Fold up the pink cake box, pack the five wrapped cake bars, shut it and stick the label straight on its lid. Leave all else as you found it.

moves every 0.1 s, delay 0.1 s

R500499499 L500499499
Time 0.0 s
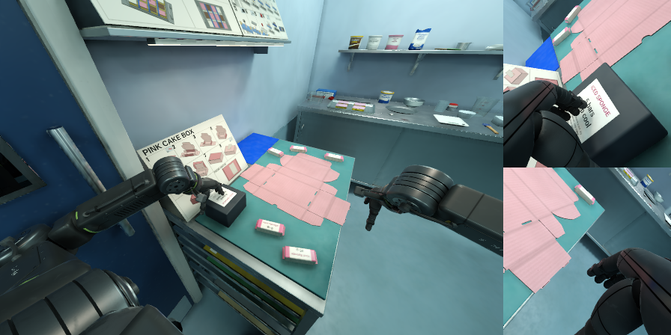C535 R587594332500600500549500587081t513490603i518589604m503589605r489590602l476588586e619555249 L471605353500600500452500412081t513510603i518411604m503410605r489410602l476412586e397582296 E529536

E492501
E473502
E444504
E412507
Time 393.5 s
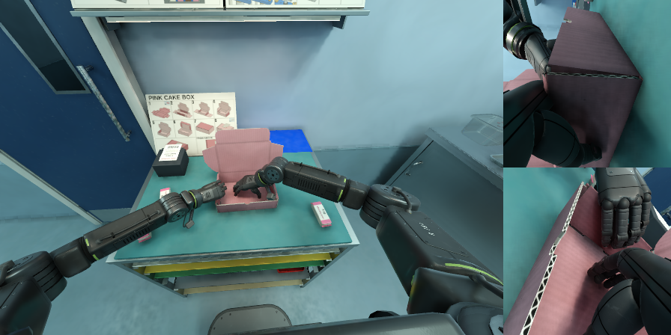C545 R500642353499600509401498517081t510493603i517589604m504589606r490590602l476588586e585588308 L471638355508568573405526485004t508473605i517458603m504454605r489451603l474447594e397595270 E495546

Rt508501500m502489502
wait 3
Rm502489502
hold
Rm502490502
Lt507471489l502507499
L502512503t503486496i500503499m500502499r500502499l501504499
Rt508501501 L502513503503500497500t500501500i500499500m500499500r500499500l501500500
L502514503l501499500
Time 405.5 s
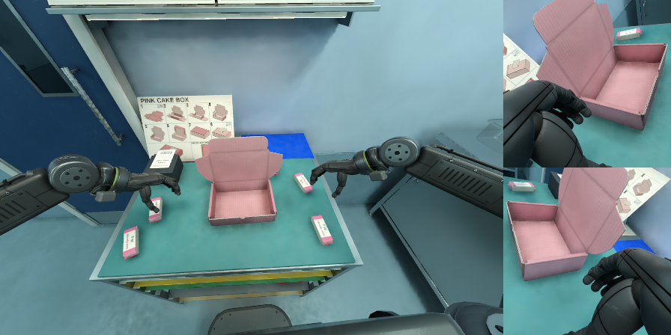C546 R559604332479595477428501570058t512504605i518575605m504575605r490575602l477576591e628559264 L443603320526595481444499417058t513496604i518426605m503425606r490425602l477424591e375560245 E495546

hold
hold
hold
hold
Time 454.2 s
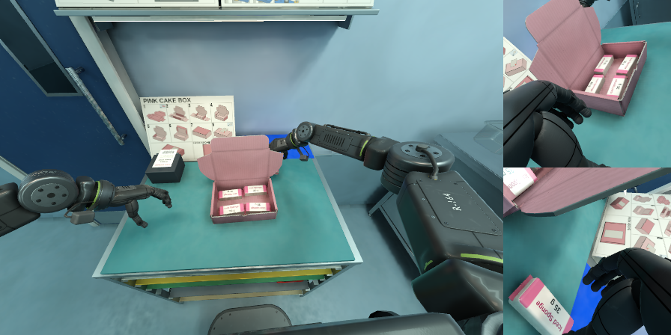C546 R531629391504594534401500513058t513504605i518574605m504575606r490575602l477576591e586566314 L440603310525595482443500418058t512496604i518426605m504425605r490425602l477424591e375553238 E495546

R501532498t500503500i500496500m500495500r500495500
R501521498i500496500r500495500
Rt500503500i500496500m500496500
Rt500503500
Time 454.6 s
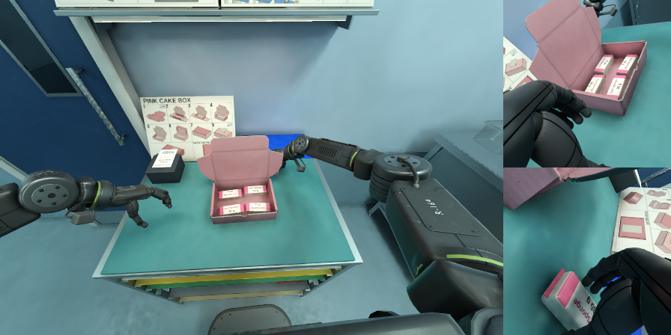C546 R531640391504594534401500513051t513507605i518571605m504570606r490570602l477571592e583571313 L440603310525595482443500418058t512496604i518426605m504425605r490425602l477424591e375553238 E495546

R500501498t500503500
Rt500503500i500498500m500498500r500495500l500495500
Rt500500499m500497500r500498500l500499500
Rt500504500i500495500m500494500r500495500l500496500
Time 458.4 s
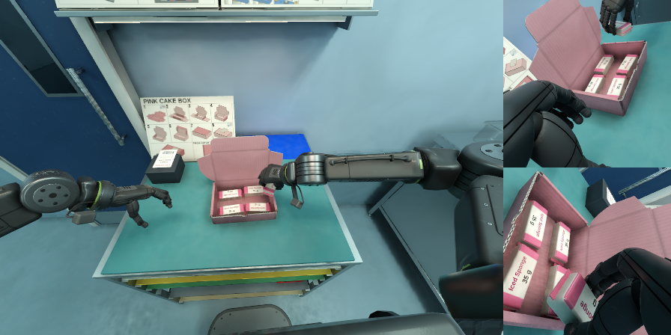C546 R514615344510594533408497539031t512515605i518558605m503558606r489558602l477553592e599555308 L440603311525595482443500418058t512496604i518426605m504425605r490425602l477424591e375553238 E495546

R443542500e442534527
R465545499
R483539499500501501500
R495529499
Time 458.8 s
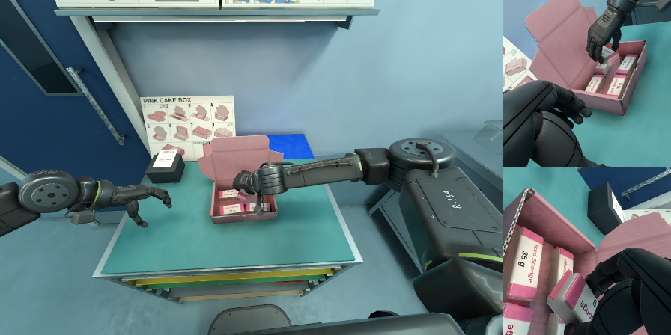C546 R496626344510594533409495541031t512515605i518558605m503558606r489558602l477553592e585564315 L440603310525595482443500418058t512496604i518426605m504425605r490425602l477424591e375553238 E495546

R500522499
R501516499
R501510499t500513498i500494499m500495499r501498500
Rt500504500i500498500m500498500r500499500
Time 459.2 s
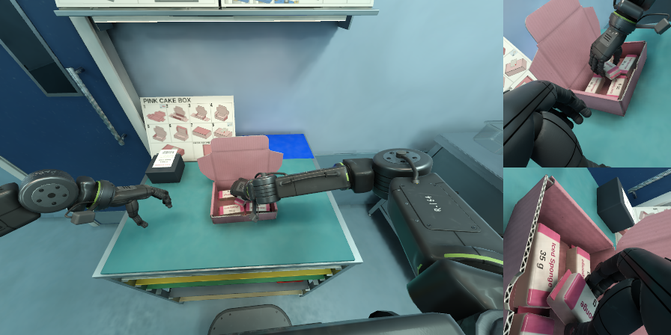C546 R495633344510594533409495542031t512515605i518558605m503558606r489558602l477553592e583568315 L440603310525595482443500418058t512496604i518426605m504425605r490425602l477424591e375553238 E495546

Rt500499500i500501500m500501500r500501500l500501500
Rt500499500i500501500l500502500
Rt500498500i500502500m500502500r500502500l500503500
Rt500498500i500502500m500502500r500503500l500503500
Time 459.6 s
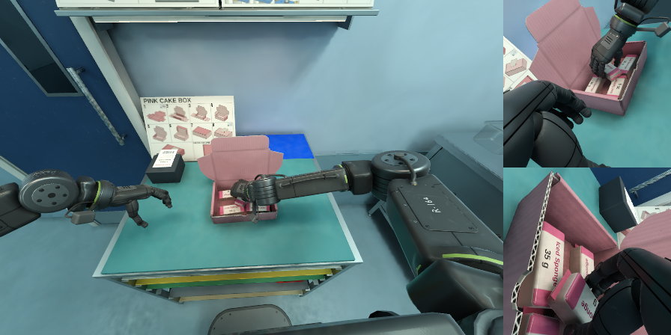C546 R495634344510594533409495542034t512513605i518560606m503560606r489560602l477554592e583569314 L440603311525595482443500418058t512496604i518426605m504425605r490425602l477424591e375553238 E495546

R501500499t500495500i500507500m500507500r500507500l500507500
Rt501496500i500508500m500508500r500508500l500512500
Rt501499500l500513500
hold
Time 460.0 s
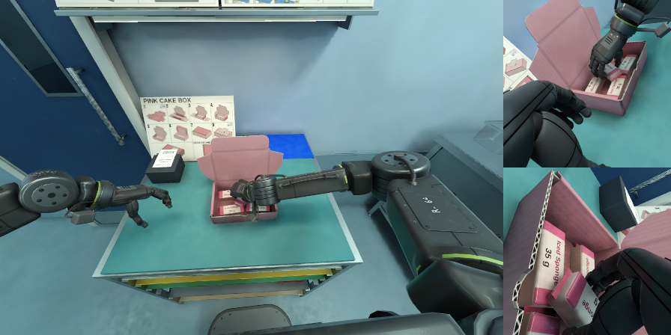C546 R495634344510594533409495542045t512509605i518566606m503566606r489566603l476562592e583569314 L440603311525595482443500418058t512496604i518426605m504425605r490425602l477424591e375553238 E495546

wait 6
R502500499
hold
hold
hold
R501494499t500497499i500503499m500503499r500503500l500503500
R501484499
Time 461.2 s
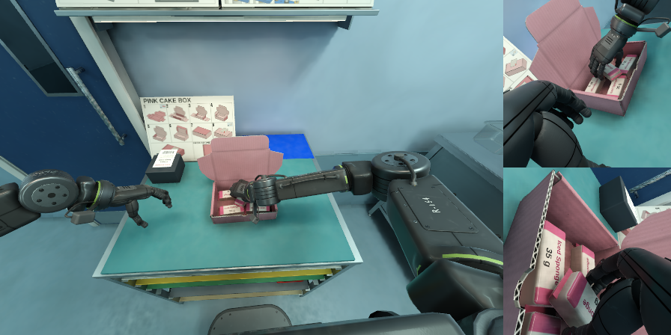C546 R495634344510594533409495542047t512510605i518569606m503569606r489569603l477571592e584569314 L440603311525595482443500418058t512496604i518426605m504425605r490425602l477424591e375553238 E495546

R503461500499502502500t500497500i500502500
R505439500497504505500t500499500e514464500 L502498502500499499500t500497500i500502500m500503500r500502500l500503500
R510424499492508510500e524458495 L504495520498492493500t500491500i500508500m500508500r500508500l500508500
R514419498488512516500e529459490 L507491541496484487500t500496500i500502500m500501500r500506500l500504500
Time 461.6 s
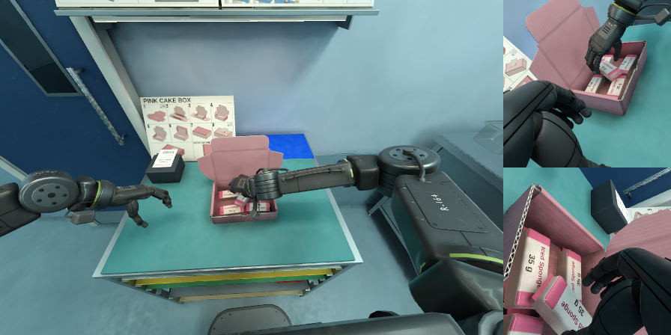C546 R496625344509594532410494543052t512507604i518572605m503572605r489571603l476574592e586564314 L440603311526595482443500418057t512496604i518426605m504426605r490425602l477425592e375553238 E495546

R519424498483516521500 L509488558494478482500t501482498i500508499m500504499r500506500l500503500e506488542
R521431498481519524500t500504500i500498500m500497500r500497500l500499500 L511487566494476480500t500497500i500503500m500504500l500503500e509485547
R523436499479520526500t500506500i500496500m500495500r500495500l500497500 L512486568494475479500t500497500i500505500r500504500l500504500
R524440500479521527500t500506500i500496500m500495500 L512486569494474478500m500505500l500503500
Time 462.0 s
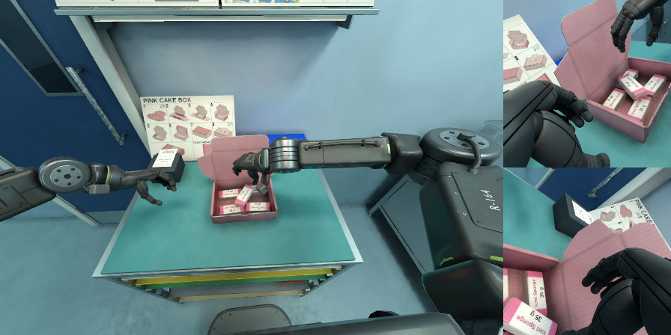C546 R501599343491599514422484561049t512509604i518570606m503570605r489570603l477573592e599551308 L443599328547587484463503407037t513483604i517434605m504433605r490433602l477432592e377548253 E495546

R525446505479521527500t500505500i500495500m500495500r500495500l500497499 L512487568494473478500t501489498i500506499m500502499
R526453512479521527500t500501500i500499500m500499500l500496499 L514489567494474478500t502475494i500512498m500505499
R527462522479521527500t501510499i500495499m500498500l500496500 L524500559495477481500t500502500i500499500m500501500
R528471533478521527500t500501500i500498500l500498500 L534512547497481485500t499506502i500499501m500501501r500503500l500503500
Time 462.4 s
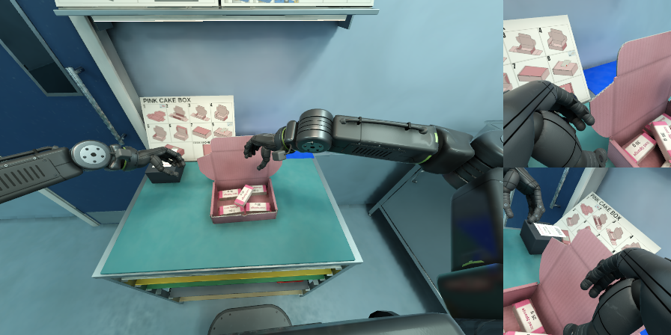C546 R506583344467594499441480578040t513514604i518566606m503565605r489565603l477568592e607550302 L447595348567574492487502401023t513474603i517441604m504436604r490435602l477434592e380547263 E495546

R530480544479521527500t500507500i500495500m500497500l500499500 L537520530498487491500t499505503i500502501m500504501r500509500l500508500
R528489551479521527500t500497501i500500501m500499500 L532521516t500499501i500504500r500505500l500505500
R515504550481520524500e495513505 L523516506t500496500i500505500m500505500r500506500l500505500
R498517543484517521500t500501500i500497500m500498500r500496500l500497500e486515513 L514510501t500496500i500505500m500505500r500506500l500505500
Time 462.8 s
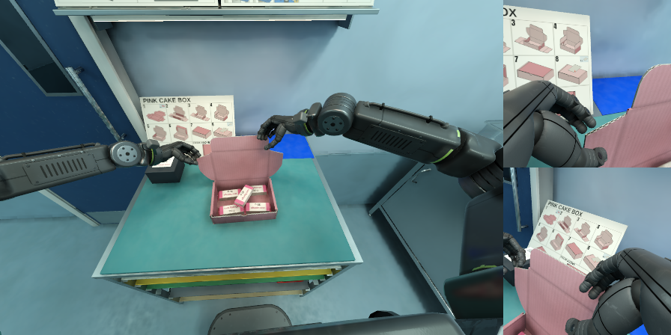C546 R515575358437577488469489594033t513518604i518563606m503563605r489564603l477566592e611553298 L458600360576565501503498400022t513476605i517443605m504441605r490442602l477440592e388546278 E495546

R485524527490512514500t500505500i500493499m500494500r500494500l500495500 Lm500505500
R479523513i500493499m500495500r500494500l500494500 Lt500496500i500505500m500505500r500506500l500505500
R482518503498503503500t500504500i500494500m500495500r500494500l500495500 Lt500496500i500505500m500505500r500506500l500505500
R487511498t500504500i500496500m500495500r500494500l500495500 L501500498t500496500i500505500m500505500r500506500l500505500
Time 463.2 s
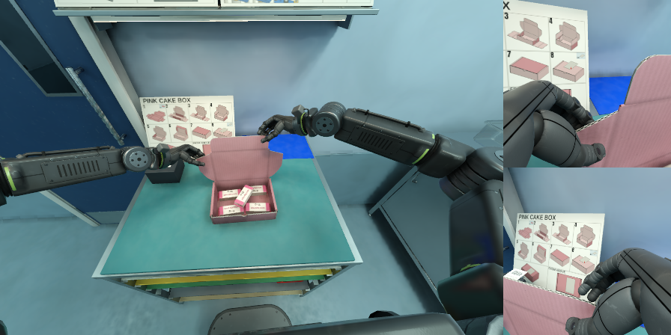C546 R511582368425565488482497598024t513521605i518557605m503558605r489558603l477561592e606557302 L461602361576564502504499400012t513472605i517448605m504447605r490449603l477446592e390545279 E495546

R493506498t500504500i500495500m500495500r500494500l500495500 Lt500496500i500506500m500506500r500506500l500505500
Rt500504500i500495500m500495500r500494500l500495500 Lt500495500i500503500m500506500r500506500l500505500
Rt500505500i500495500m500495500r500494500l500495500 Lt500495500i500500499m500506500l500505500
Rt500505500i500495500m500495500r500494499l500495500 Lt500495500m500505500l500505500
